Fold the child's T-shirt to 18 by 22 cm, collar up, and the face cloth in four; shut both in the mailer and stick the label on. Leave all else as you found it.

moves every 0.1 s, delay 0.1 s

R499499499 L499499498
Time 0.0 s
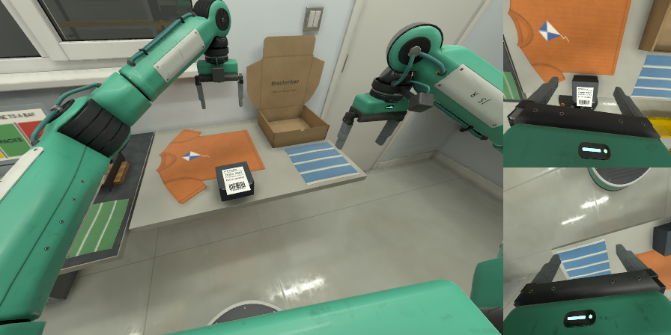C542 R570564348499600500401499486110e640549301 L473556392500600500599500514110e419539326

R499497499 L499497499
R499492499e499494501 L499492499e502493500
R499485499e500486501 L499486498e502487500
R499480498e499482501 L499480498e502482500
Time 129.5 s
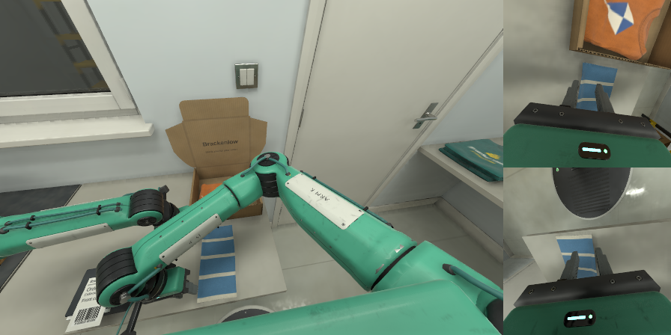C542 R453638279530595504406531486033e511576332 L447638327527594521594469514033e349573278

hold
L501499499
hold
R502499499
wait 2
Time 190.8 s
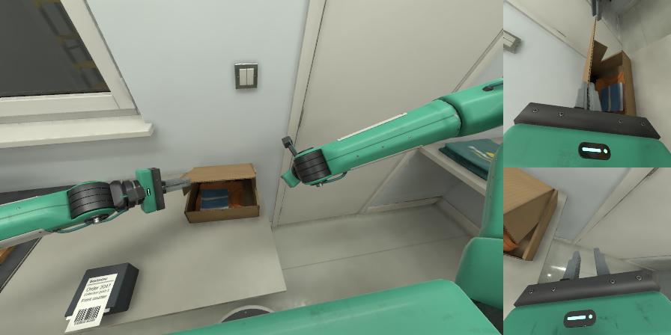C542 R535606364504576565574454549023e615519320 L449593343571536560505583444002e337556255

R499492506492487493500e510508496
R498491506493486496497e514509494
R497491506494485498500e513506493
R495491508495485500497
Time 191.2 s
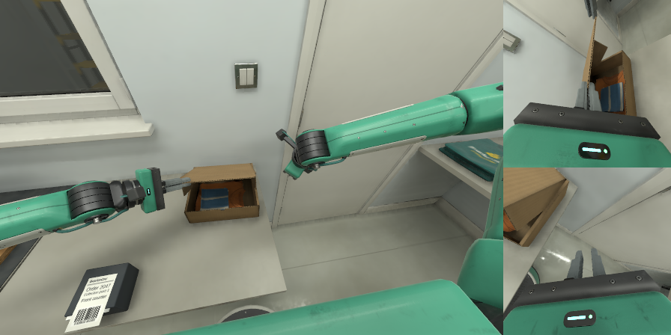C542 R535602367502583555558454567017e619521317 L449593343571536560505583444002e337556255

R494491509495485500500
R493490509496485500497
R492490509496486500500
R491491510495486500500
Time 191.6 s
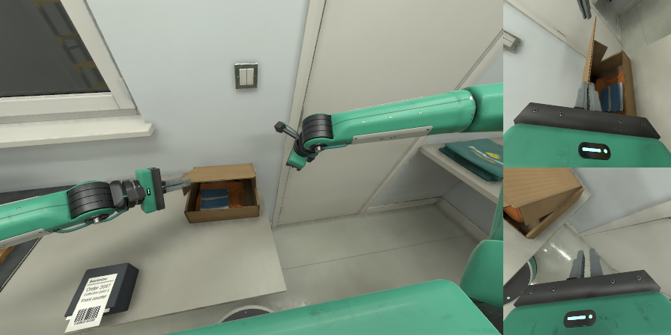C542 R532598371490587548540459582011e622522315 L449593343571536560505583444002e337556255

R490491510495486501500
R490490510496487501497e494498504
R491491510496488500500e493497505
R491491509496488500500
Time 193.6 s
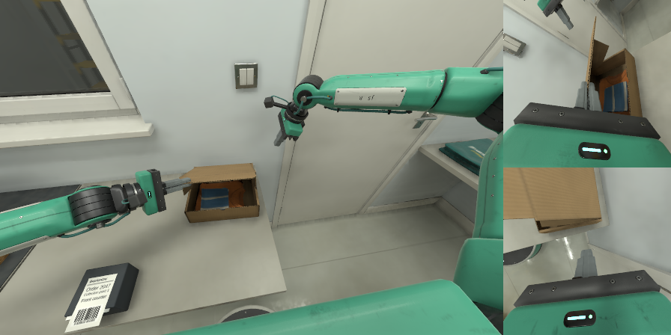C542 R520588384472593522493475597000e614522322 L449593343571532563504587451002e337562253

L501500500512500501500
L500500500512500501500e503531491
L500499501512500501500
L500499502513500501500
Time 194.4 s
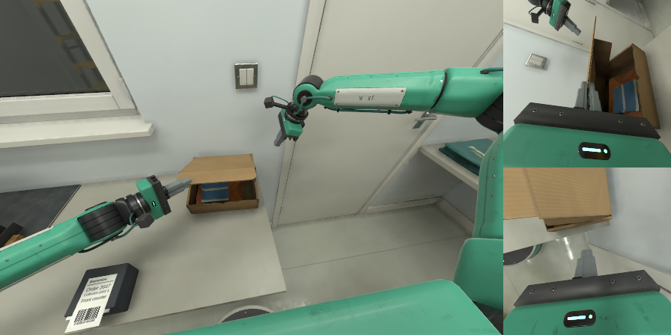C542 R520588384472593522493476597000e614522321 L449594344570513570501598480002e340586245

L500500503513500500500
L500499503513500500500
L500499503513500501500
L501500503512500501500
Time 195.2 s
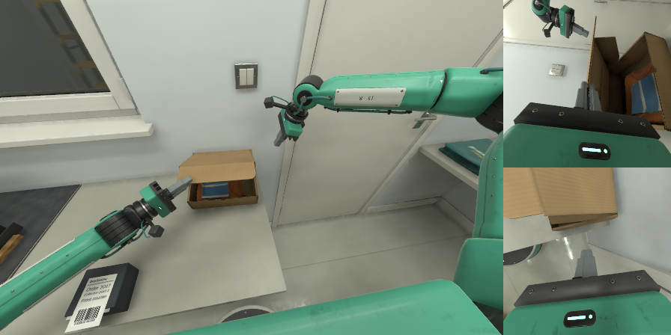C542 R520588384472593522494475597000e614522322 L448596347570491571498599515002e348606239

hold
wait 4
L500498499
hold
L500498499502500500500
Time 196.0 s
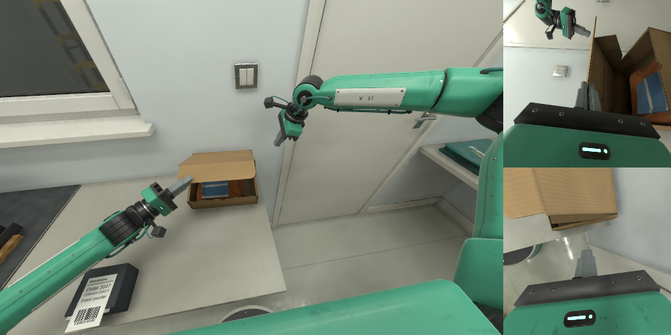C542 R520588384472593522493475597000e614522322 L448596348570487570497598520002e350609239

hold
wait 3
R493500505499499503500
R486501512498499506500
R482503516497499507500
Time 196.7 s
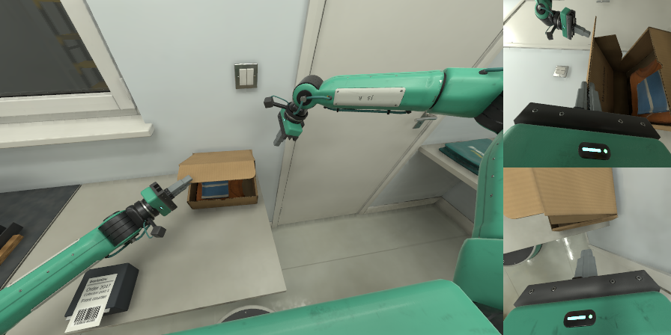C542 R519588385470593521493476597000e613523322 L448596348570487570497598521002e349608239

R480503516497499508500
R479504516498499509500
R478504516498499509500
R478505515497499510500e485516513
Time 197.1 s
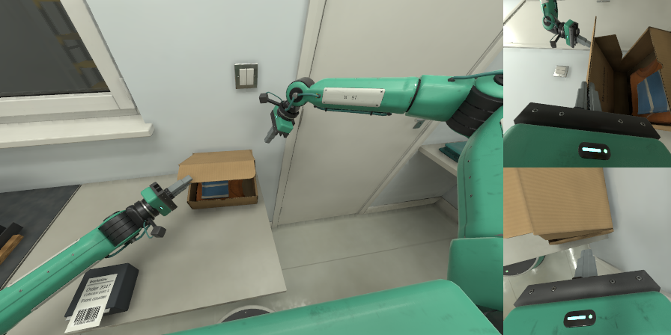C542 R511590392459590516494480598000e609529328 L448596348570487570497598521002e350609239

R478506513496498511500e486518512
R479507511496498512500
R480507509496499512500
R482507506497499511500
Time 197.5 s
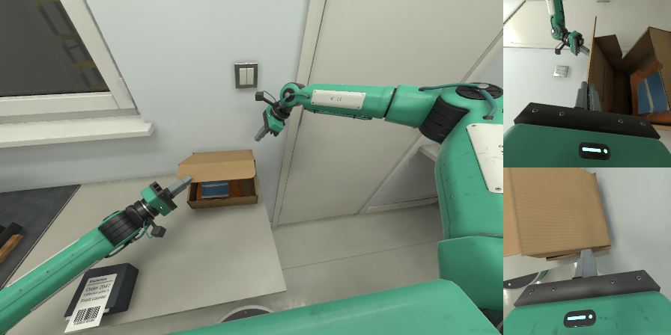C542 R501593398445583510495485599000e603536333 L448595348570487570497598521002e350608239

R484508503497499511500
R487509501497499510500
R489509499498499508500
R491509496499499505500
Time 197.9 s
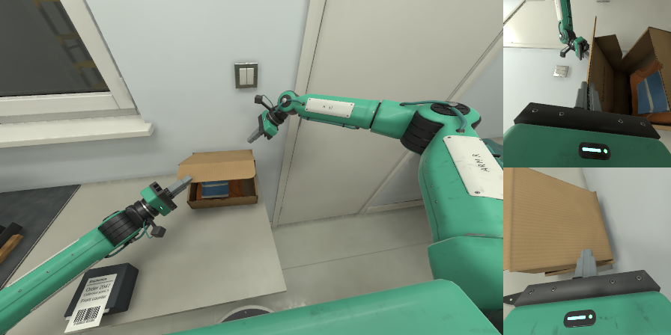C542 R494597401432574505495489599000e601546335 L448595348570487570497598521002e350608239

R494510494
R495510492
R496510491
R498509490
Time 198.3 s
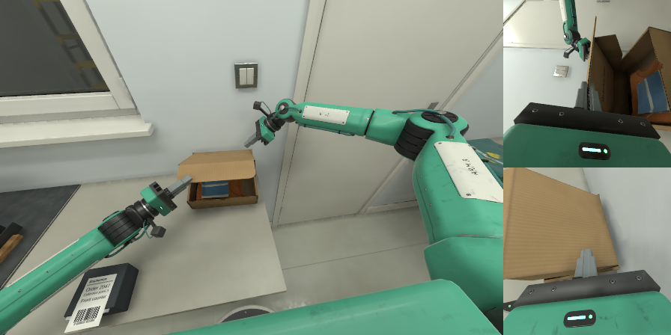C542 R490601399429571504495490599000e600550336 L448595348570487570497598521002e350608239

R499508491
R500504494
hold
hold
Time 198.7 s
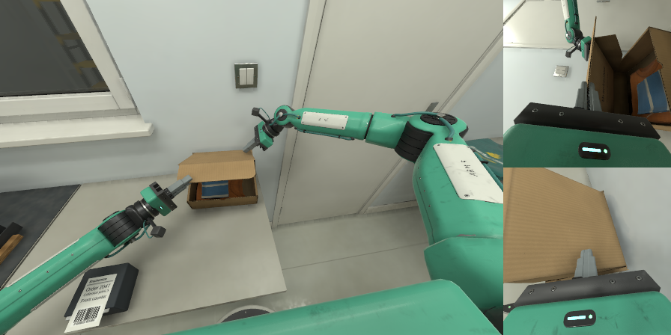C542 R489605396429571504495490599000e601551336 L448595348570487570497598521002e350608239

hold
hold
hold
R500499499
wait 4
R501500498
R501502497
R501503497500500499500
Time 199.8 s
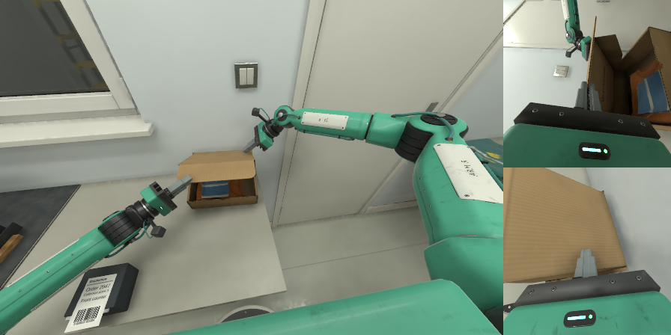C542 R489605396429571504495490599000e601551336 L448595348570487570497598521002e350608239

R501503497
R501504497
R501504497
R501504498 L500498500
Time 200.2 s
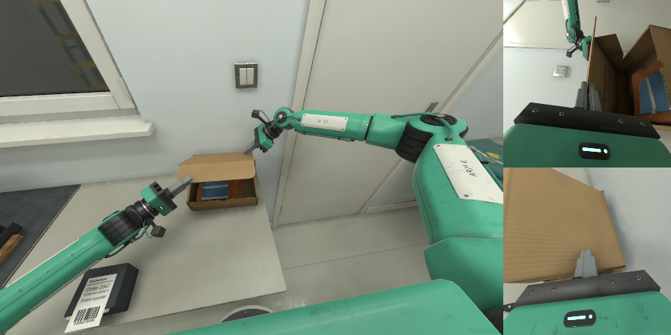C542 R490607395430571504495490599000e601552336 L448596348570487570497598521002e349608239

R501504499
R501504501 L500498501
R500503502 L500497503
R500502502 L500497504
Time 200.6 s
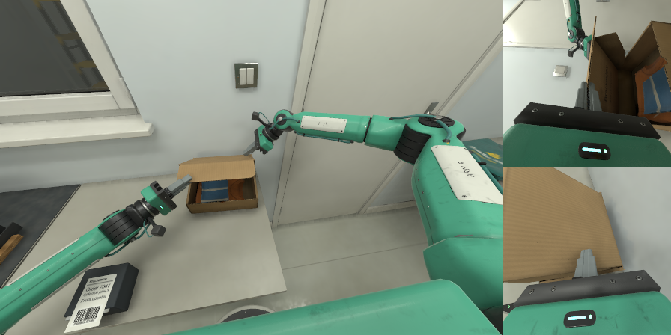C542 R490609395430571504495490599000e601553336 L448596349570487570497598520003e349608239

R500503502 L500497505503500499500e502501506
R500503502 L500498505
R500502502 L500498505
R500501502 L500498504
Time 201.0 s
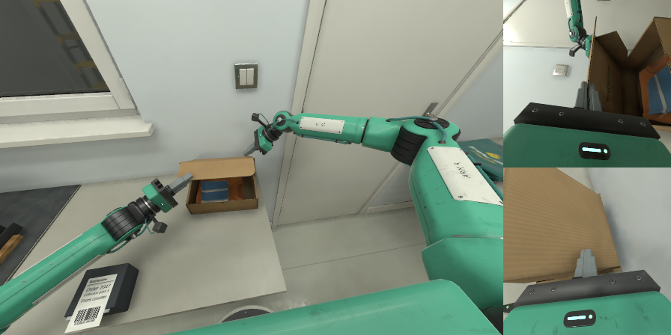C542 R489611397430571504495490599000e600554336 L448596351570487570497598521003e349608242

R500501503 L500498504
R500501503 L500498505
R500501503 L500498505
R500501503 L501498505
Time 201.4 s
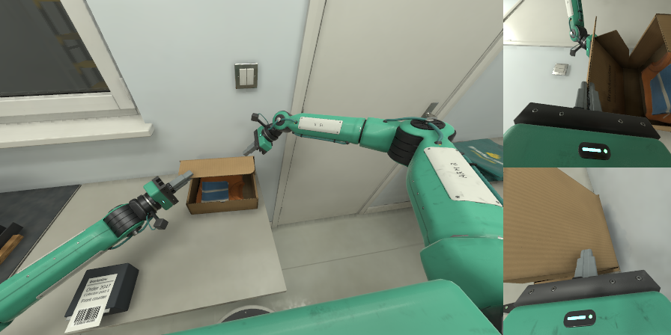C542 R489611398430571504495490599000e599555337 L447596354570486570497598522003e350607244

R500501503 L501498504
R500500503 L500498505
R500500503 L500498505
R500500503 L500498505e501500507
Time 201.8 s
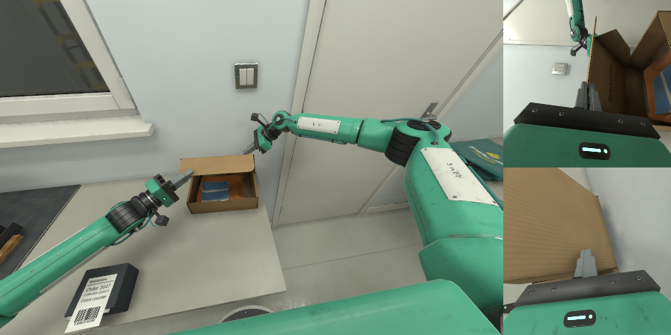C542 R489612400430571504495490599000e598556337 L447596356570486570497598522002e350607246

R500500503 L500498504502500499500e501499507
Le502501505
hold
R501499499
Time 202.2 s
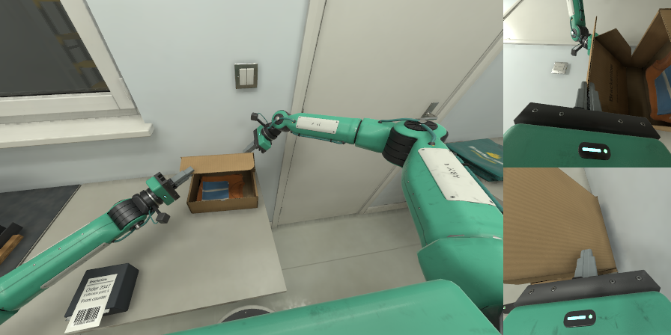C542 R489612402430571504495490599000e597556338 L447595358570486570498597522002e349606248

hold
hold
L501499500504500500500
L501500501506500500500
L501501501507500500500e504506503
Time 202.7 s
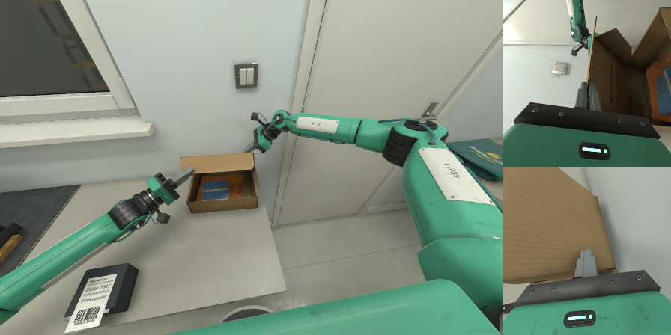C542 R489612402430571504495490599000e597556338 L447596358570484569497597524002e350606248

L501501500508500500500
L501501501509500500500e504506504
L500501501509500500500
L500502501510499500500e505505505
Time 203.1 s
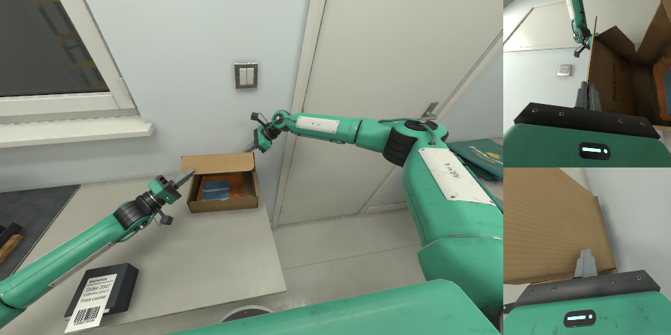C542 R489612402430571504495490599000e597556338 L447597359571478567497594534002e351607249

L501502501510499500500
L501502501510500500500e504504507
L501502501510500500500e503502509
L501502501510500500500e503500510
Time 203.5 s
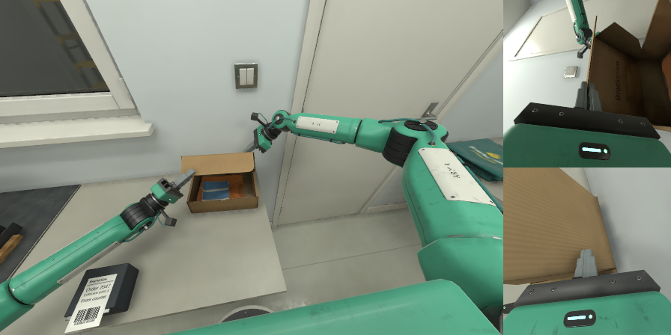C542 R489612402430571504495490599000e597556338 L447599360571470564496589546002e352608251

L500502501510500500500e503499511
L500501501510500501500
L500501502510500501500e504502511
L501501502511500500500e505502512
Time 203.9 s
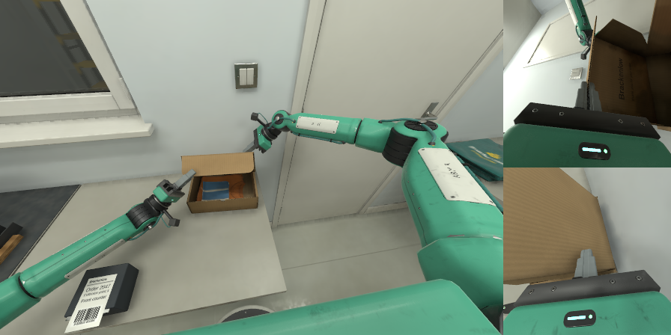C542 R489612402430571504495490599000e597556338 L447600361571463559495582557002e352608254

L501502502511500500500
L501501502510500500500e505501512
L501501502509500500500
L500500501508500500500e504500511
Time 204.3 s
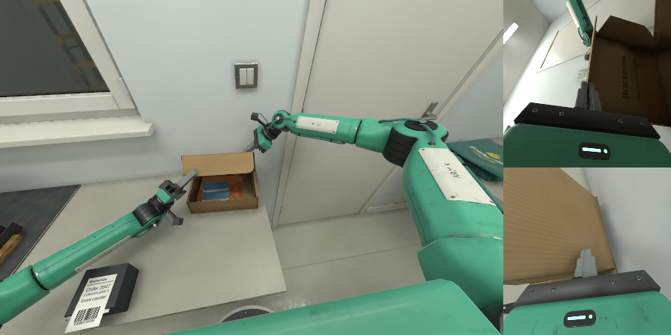C542 R489612402430571504495490599000e597556338 L447602362572456554494573568002e354608258

L500500501508500500500
L501500501507500500500
L501500501506500500500
L501500500504500500500
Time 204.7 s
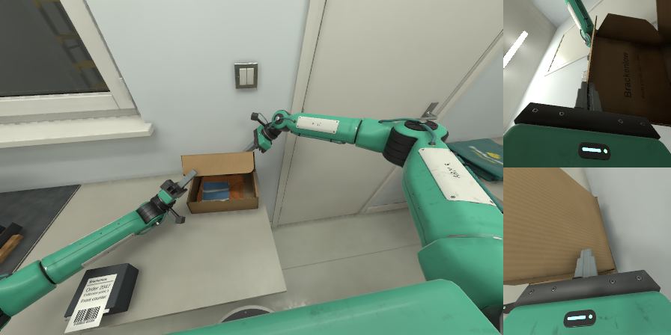C542 R489612402430571504495490599000e597556338 L447602363572451549493566575002e355608261

hold
hold
L500497497497499499500
L501496495492499499500
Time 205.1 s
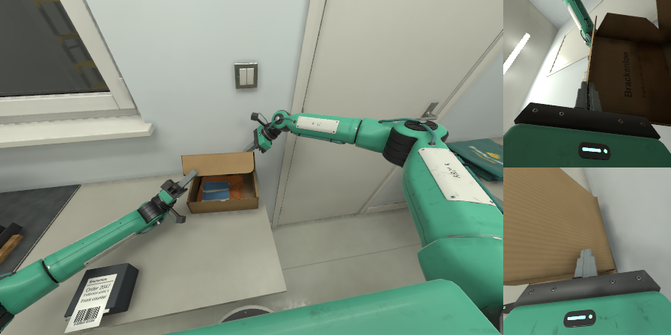C542 R489612402430571504495490599000e597556338 L447602363572451549493565576002e356609262

L501495494489500499500
L501495493488500498500
L500495494487500498500
L500495494488500499524
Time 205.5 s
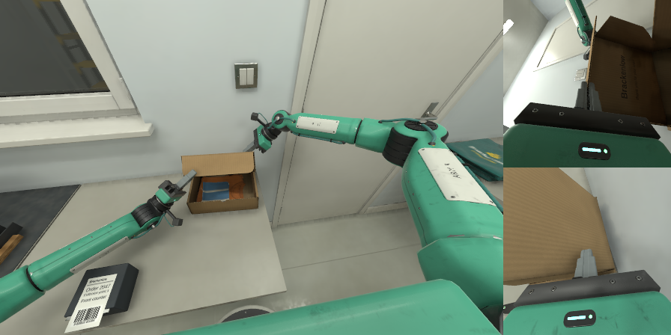C542 R489612402430571504495490599000e597556338 L447601361571459558494578562002e353606258

L501495495489500499500
L501496496491500499500
L501497498495500499500
L500499498
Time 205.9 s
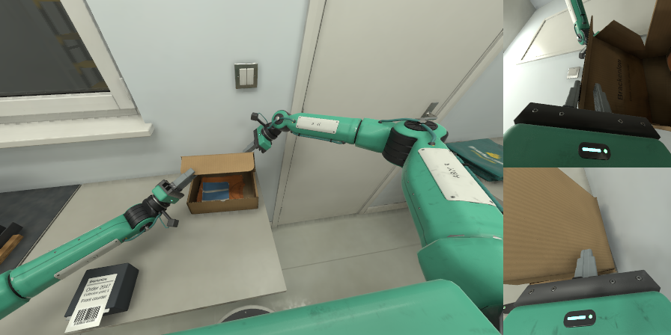C542 R489612402430571504495490599000e597556338 L447599360570468563495587550026e350603255

L497500496
L493501492499500500500
L491502489498500500500
L489503488497500500500
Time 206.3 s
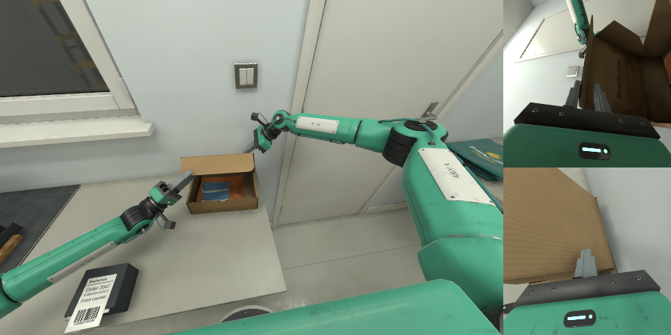C542 R489612402430571504495490599000e597556338 L445600357570469564495588548026e348602252

L488503487497500499500
L488503487498500499500
L490502489498500500500
L493502491
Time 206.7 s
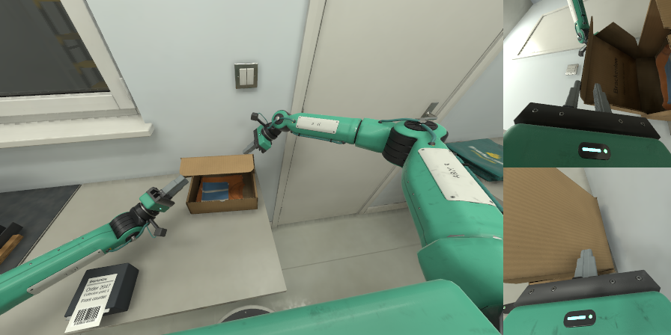C542 R489612402430571504495490599000e597556338 L440601353570471565496589545026e345597247

L497500495499500500500
L500499498
hold
hold
L502496493498499506493
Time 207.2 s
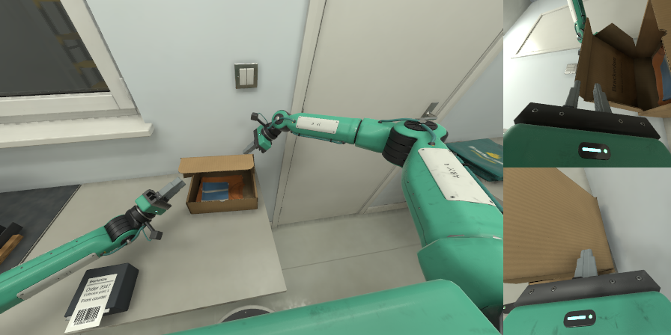C542 R489612402430571504495490599000e597556338 L438602351570472566496590543026e343595245

L504494486495499511500
L505492483494498513493
L505492485494498514493
L506493490494498514494
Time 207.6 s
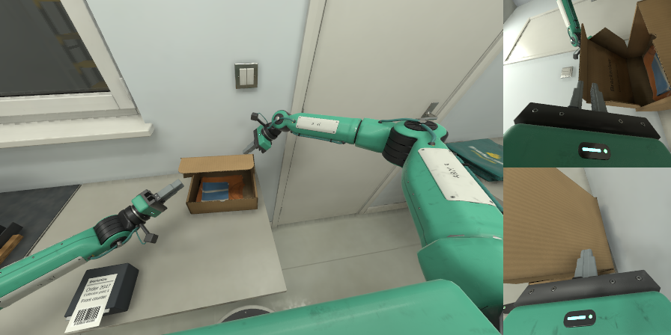C542 R489612402430571504495490599000e597556338 L439600347571485568483591538015e341590240

L507493493494498514495
L507492496494499513500
L507491498494499513497
L508490500494498514500
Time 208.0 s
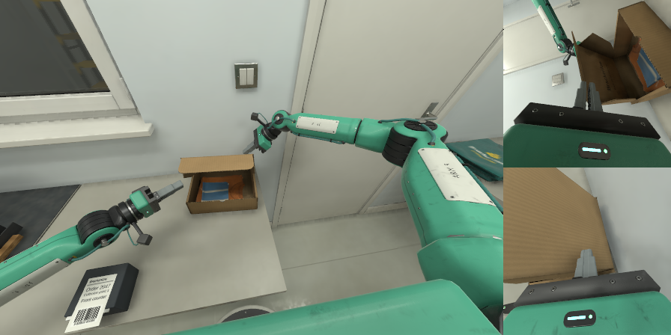C542 R489612402430571504495490599000e597556338 L441597344571506571463588529005e341591236

L509490500494498514500
L509489501494498514500e503504523
L509489501494498514500
L509489501494498513500
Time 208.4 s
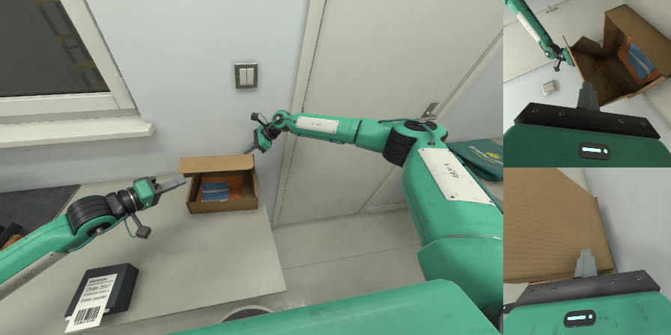C542 R489612402430571504495490599000e597556338 L444593344566524571448582521000e343596242

L510490501494498513500
L510491502494498514500
L510491502494498514500
L511492502494499514500
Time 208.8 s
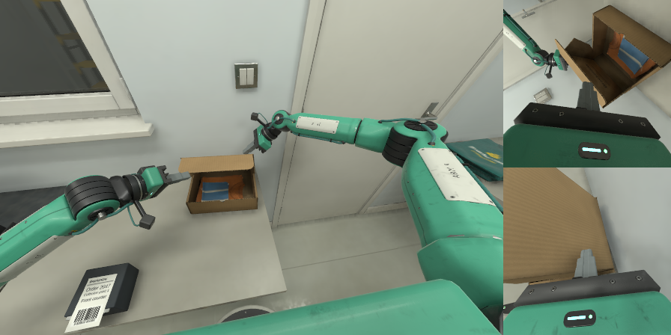C542 R489612402430571504495490599000e597556338 L448589346556545570429570511000e347596257

L511494502494499514500
L510496502494498514500
L509497502494498514500
L509499503494498514500
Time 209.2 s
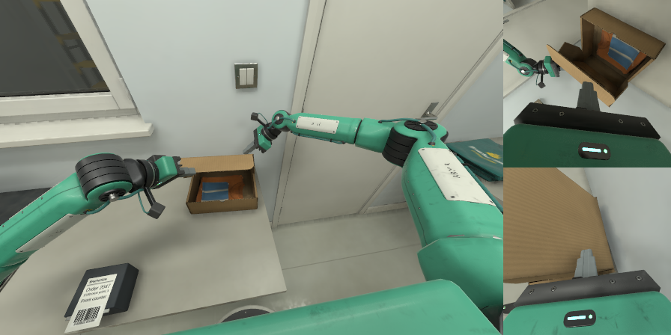C542 R489612402430571504495490599000e597556338 L453586347543561567416555504000e354594275

L509501504494498514500
L510501505494498513500
L510501506494498513500
L509501508495498514500
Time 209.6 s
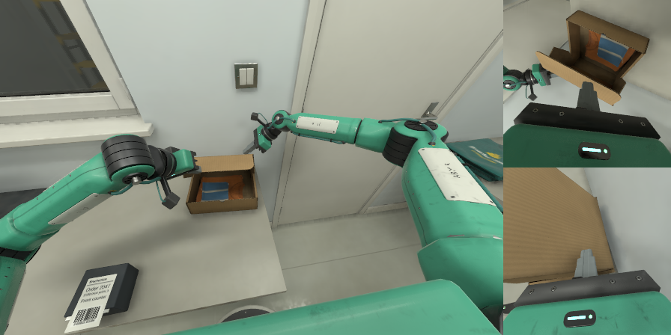C542 R489612402430571504495490599000e597556338 L457587349527574562407537497000e363589291

L509501509495498514500e523481530
L510501510494498514500e522474529
L510501511494498514500e521469527
L510501512494497514500e521467525
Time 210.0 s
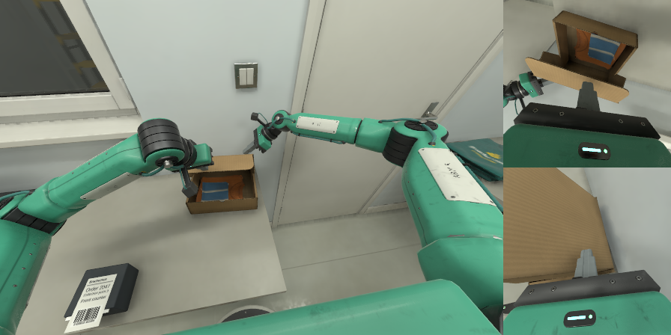C542 R489612402430571504495490599000e597556338 L461588353509583555402516492000e374580305

L509501511495498512500e521467521
L506500506497499508500e512480512
Le504493504
hold
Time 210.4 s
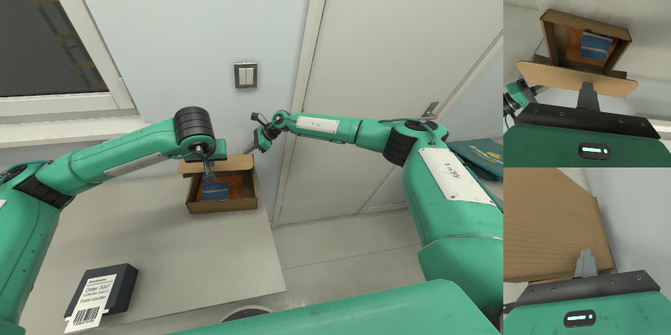C542 R489612401430571504495490599000e596556337 L464589358493587549401498489000e382567313

hold
hold
hold
hold
L499500500
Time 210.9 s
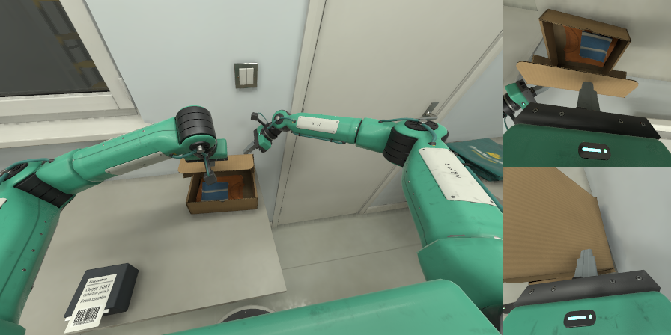C542 R489612401430571504495490599000e597556337 L464589358493587549401498489000e382567313

hold
hold
hold
L500507495e496496498
L500514492e495495497
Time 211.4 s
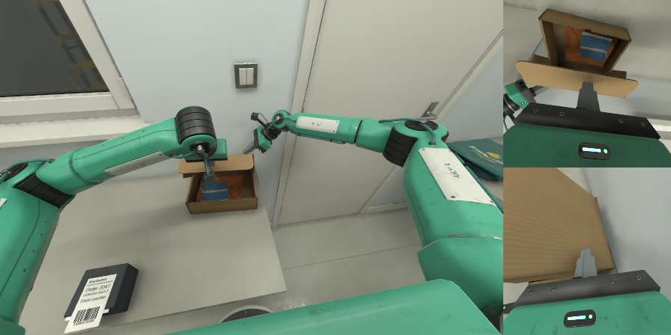C542 R489612401430571504495490599000e597556337 L464589358493587549401498489000e382567313

L500516492e495499497
L500516493
L500516493
L500516493
